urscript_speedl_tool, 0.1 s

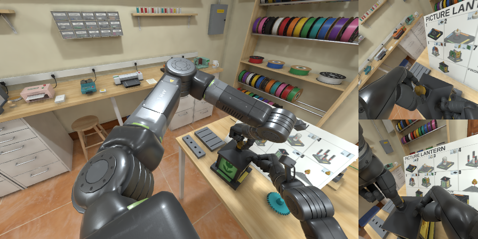R 287 462 330, -53 56 64, 77 -1 64, 0, tips 9 59 116, 20 33 117, 6 48 67, -10 43 56, -22 42 51. L 255 422 369, 0 100 0, 12 0 -99, 11, tips 16 -29 124, 16 -65 125, 6 -43 71, -10 -41 64, -21 -40 57. Base. Head 57 38. Camera 1475, 0 62 79, 100 0 0

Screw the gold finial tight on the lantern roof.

speedl(in_tool([0.000, 0.000, 0.000, 0.00, 0.00, 0.00]), a=5) # right
rq_move(255) # right
set_thumb([0.000, 0.000, 0.000]) # right
set_index([0.000, 0.000, 0.000]) # right
set_middle([0.000, 0.000, 0.000]) # right
set_ring([0.000, 0.000, 0.000]) # right
set_little([0.000, 0.000, 0.000]) # right
speedl(in_tool([0.000, 0.000, 0.000, -0.01, -0.01, 2.04]), a=5) # left
rq_move(255) # left
set_thumb([-0.001, -0.010, 0.001]) # left
set_index([0.001, 0.015, 0.000]) # left
set_middle([0.000, 0.000, -0.012]) # left
set_ring([0.000, 0.000, -0.012]) # left
set_little([0.000, 0.000, 0.000]) # left
set_base([0.000, 0.000, 0.00])
set_head([0.00, 0.00])
